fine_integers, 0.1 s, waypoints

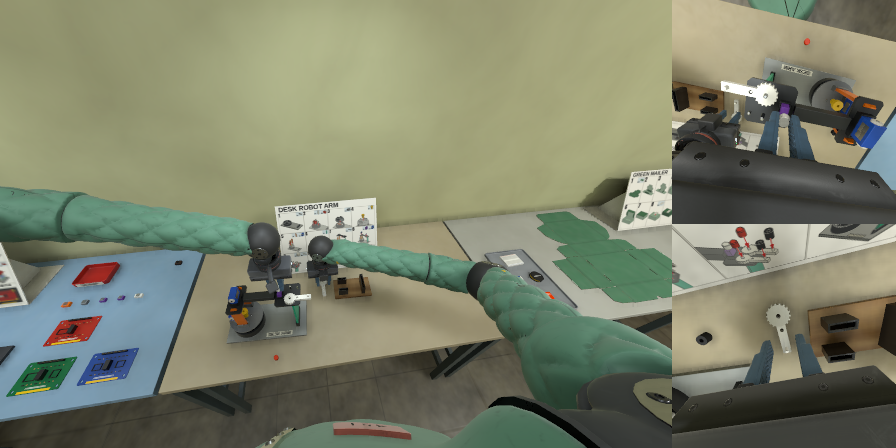R 642 -30 50, 0 0 -100, 3 -100 0, 32. L 531 114 232, 0 0 -100, 4 100 0, 15. Base. Camera 147 -10 843, 72 -10 -69, -14 -99 0
64156,-3040,5020,31388,395,34,3224,53110,11444,23248,623,31391,-29,1467,0,0,0

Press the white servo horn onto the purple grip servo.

64189,-3016,5073,31392,396,33,3224,53185,11404,22994,635,31424,-50,0,44,27,0
